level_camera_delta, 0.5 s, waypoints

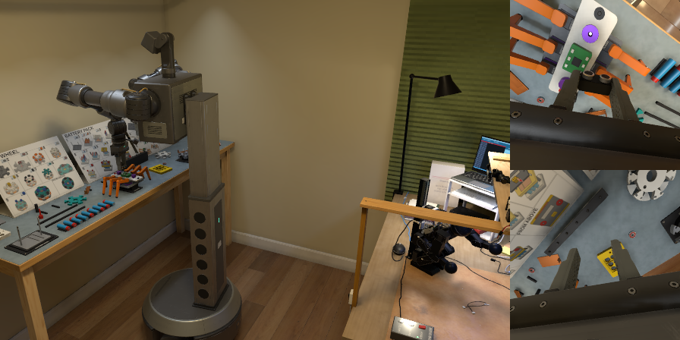R -684 698 2418, 0 100 0, 83 0 55, 45. L -689 759 2006, 0 100 0, -15 0 -99, 41. Base. Camera 900, 0 36 93, 100 0 0

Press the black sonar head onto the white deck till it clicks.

R500499500500500500500 L580539502500531499490 B500500500
